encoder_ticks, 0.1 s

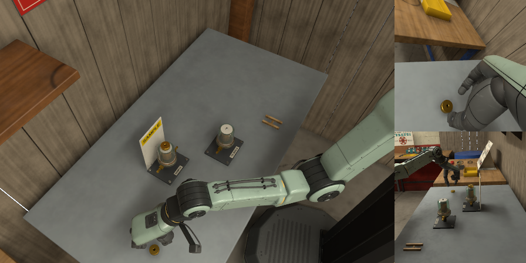R joints -29 15 92 -3 -71 5, 600 303 72, -1 0 -100, 91 41 -1, 25, tips 20 25 149, 20 87 150, 8 53 90, -13 48 80. Torso joints 766. Camera 414 503 974, 16 -55 -82, -96 -27 0
1714,2221,3096,2011,1238,2109,25,20,25,149,20,87,150,8,53,90,-13,48,80,766

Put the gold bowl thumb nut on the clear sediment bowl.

1715,2224,3071,2017,1265,2100,25,19,26,148,19,87,150,8,53,90,-13,49,79,766
